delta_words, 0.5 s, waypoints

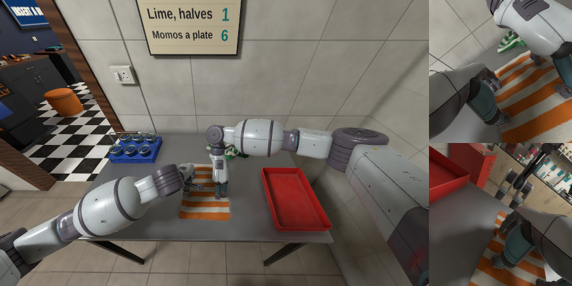R 32 615 360, 0 100 0, -4 0 -100, 70, tips 21 13 153, 30 104 154, 6 103 154. L -119 614 366, 0 100 0, -3 0 -100, 70, tips 21 -13 153, 30 -104 155, 6 -103 154. Base. Head 0 43. Camera 1502, 0 68 73, 100 0 0

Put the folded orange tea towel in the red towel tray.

R down 10 tipaway 0 open 1t500500500i500500501m500499500 L down 10 tipaway 0 open 1t500500500i500501500m500500500 B500500500
